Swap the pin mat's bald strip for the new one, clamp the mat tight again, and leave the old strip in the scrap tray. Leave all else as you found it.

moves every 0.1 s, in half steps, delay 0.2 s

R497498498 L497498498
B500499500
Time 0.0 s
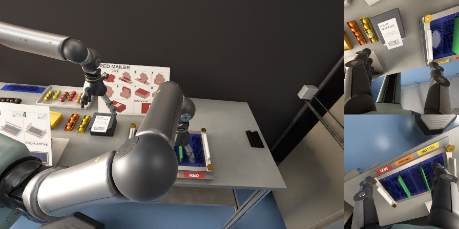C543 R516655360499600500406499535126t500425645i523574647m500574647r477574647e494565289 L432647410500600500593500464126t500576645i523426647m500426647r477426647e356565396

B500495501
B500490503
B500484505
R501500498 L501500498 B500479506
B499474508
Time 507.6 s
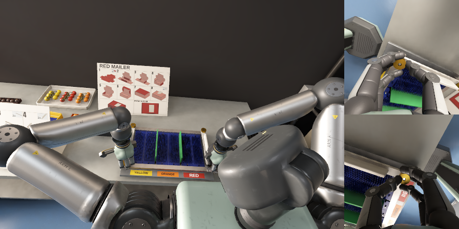C543 R563690371501600510533509406016t500492641i523506644m500525648r477500641e621569359 L465690371500600508466492594022t500516644i523498642m500476648r477497642e413599318

R501508496500568507500t500506498e501512508 L505496496501570506500
R501508496500568507500e503514510 L506496495500570507500t500482492m500525491
R501508496500568507500e504516511 L505498494500570507500
R501508496500568507500t500505498i500501500m500485496e506516512 L504498495501568506500
R499508494498570509500r500501501e506516512 L504496495501568506500
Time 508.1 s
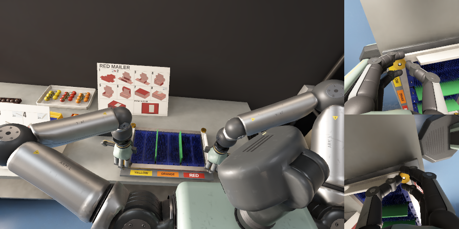C543 R563690371501600509475509404015t500492641i523505644m500525648r477505644e623572360 L466690371500600508525492597022t500516644i523498642m500476648r477497642e414598319

R499508494498570509500m500486497 L504498495501570506500
R500508497501570508500 L502498494501570506500
R500508497501568508500m500483495 L502496494499570504500e502492497
R501508496500568507500i500499500 L502496494499568504500
R501508496500570507500e503514510 L501496496501570506500e497512500
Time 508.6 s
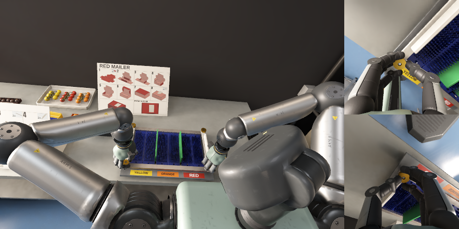C543 R564690370501600509418506443015t500491641i523506644m500524649r477506645e625574362 L467690371500600509582495557022t500516644i523498642m500477648r477497642e414597319

R500508497501570508500e504514508 L501498496501570506500
R500508497500560507500e504514508 L501498496501558506500
R501510496500542507500e505512506 L501496496499538504500
R501510496501530506500 L501498498500528503500t500482493i500501500m500527490
R501510496499524504500 L501498498500524503500
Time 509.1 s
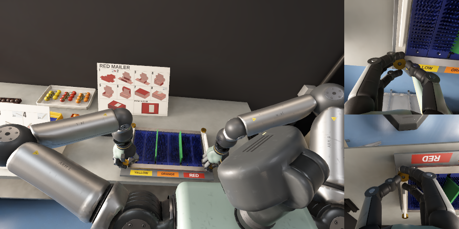C543 R563690370501600509400501501016t500490642i523505644m500524649r477506645e626577363 L467690370500600509600500499022t500516644i523497642m500476648r477497642e414598318

R500510497499524504500 L500496497500524503500
R501500498500496500500 L501498498500496500500t500483493
hold
Li500499500m500526490
R503500500
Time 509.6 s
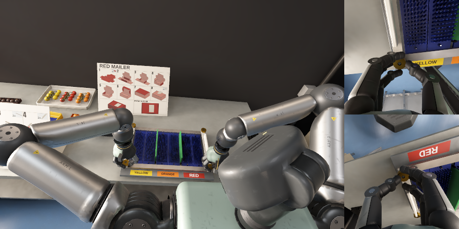C543 R564689370501600509402499520016t500490642i523505644m500524649r477506645e626577363 L467690370500600509598502480022t500516645i523498642m500476648r477497642e414598318

Rt500508497r500499499
Rt500506498m500488497 Lt500485494i500499501m500523492r500499501
R500504497t500502499m500496499r500499500 Lt500486494i500499501r500498501
R497508498500496503500t500499500m500501500r500501501 Lt500487495i500498501m500524491
R497506498499490502500i500501500r500502501 Lt500488496
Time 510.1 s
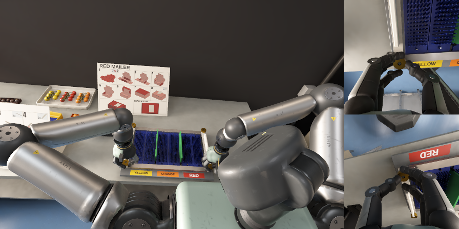C543 R563689370501600509401500514016t500490642i523505644m500524649r477506644e626577363 L467690370500600509599501486022t500516645i523497643m500476648r477496642e414598318

R497504498499484502500t500499500i500502500m500501500r500502500 Lt500489496m500523492r500499501
R497502498498466499500t500499500r500503500 Lr500499501
R497500498500444497500t500497500i500504500m500503499r500504500e494492495
R498498499499418494500t500491502i500511501m500505499r500510501
R500500500499398492500t500485502i500515502m500504498r500514501 Lt500490496i500499500
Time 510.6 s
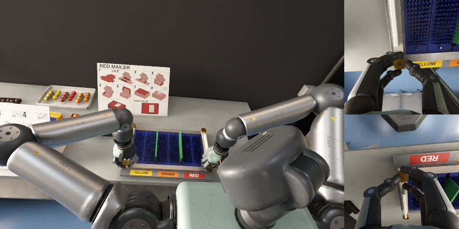C543 R563689369501600508400501499019t500488642i523507644m500525649r477508644e626577363 L467690370500600509599501486023t500516645i523496643m500476648r477495643e414598318

R500500500500390490500t500483503i500513502m500501499r500512502e490486493 Lr500499500
R501502498500386490500t500483503i500509502m500498499r500508501
R502500497500388490500t500493502m500497500r500504501e492486491 Lt500489496
R502498497500388490500t500501501m500497500 Lt500488495m500524491r500501499
R504498498499390489500t500504500e492484491 Lt500486495i500501500
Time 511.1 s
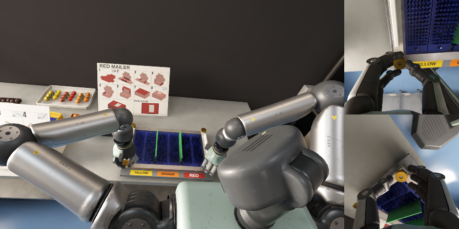C543 R562690370500600509441507420038t500472644i523522646m500528647r477522646e624573361 L467690370500600508599501486023t500517645i523495643m500477648r477494644e414598318

R504498498499390489500t500504500r500501500 Lm500525491
R501498498500390490500e490486493 Lt500485495i500502500r500502500
R503500500500388490500 Lm500525490
R503498500499388489500e489486491
R501498498499390489500 Lt500488495i500499500m500521492r500499500
